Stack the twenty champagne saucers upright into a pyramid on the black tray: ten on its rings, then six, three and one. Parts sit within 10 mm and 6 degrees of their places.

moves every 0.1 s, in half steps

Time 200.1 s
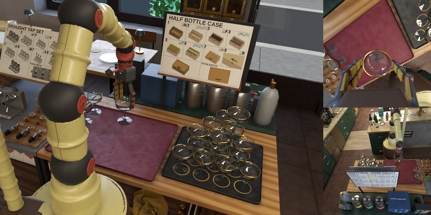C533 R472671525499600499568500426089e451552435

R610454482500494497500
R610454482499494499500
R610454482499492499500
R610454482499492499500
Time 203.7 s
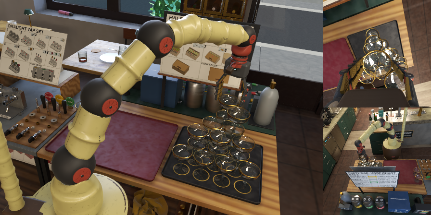C533 R583650506499600500584500445089e499567444

R497502497
hold
hold
R496500499500500500514
R496500499500500500511
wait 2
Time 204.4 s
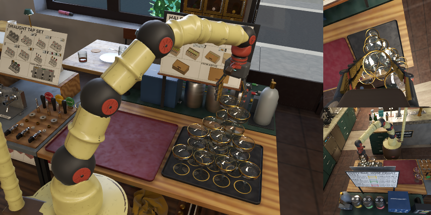C533 R583651506500600500584500445089e499567444

hold
hold
hold
R497494497
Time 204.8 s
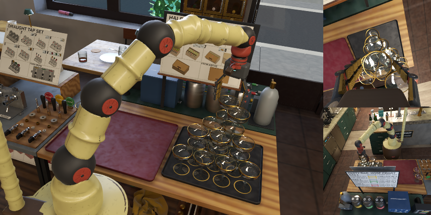C533 R583651506499600499584500445100e499567444

hold
hold
hold
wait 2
R496494496
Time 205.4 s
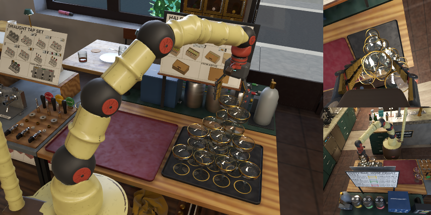C533 R583651506499600499584500445100e499567444

hold
hold
hold
R494478500
